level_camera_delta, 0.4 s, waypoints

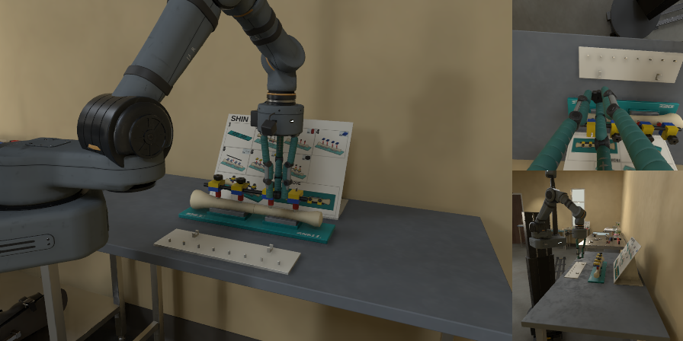R 55 276 858, 0 100 0, -91 0 -41, 24. Base. Camera 1273, 1 26 97, 100 -2 0

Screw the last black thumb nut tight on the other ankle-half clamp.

R526490554500422500490 B500500500
